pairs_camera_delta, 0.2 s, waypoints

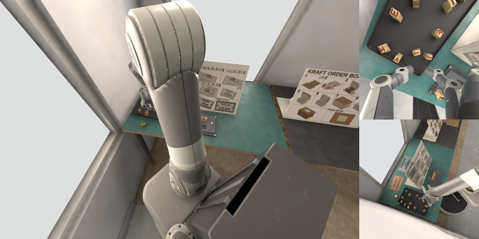R -147 -81 794, 6 51 86, 95 -29 11, 28, tips 0 -26 176, 30 124 157, 0 25 178, -30 124 157. Base. Head -42 54. Camera 679, 0 -59 -81

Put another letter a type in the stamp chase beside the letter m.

position x=-25 y=-26 z=+18 rotation rx=+1.0 ry=-13.8 rz=-17.2 grip=+1 thumb thumb_x=+0 thumb_y=+0 thumb_z=+0 index index_x=+0 index_y=+0 index_z=+0 middle middle_x=+0 middle_y=+0 middle_z=+0 ring ring_x=+0 ring_y=+0 ring_z=+0 | base forward=+0 left=+0 turn_left=+0.0
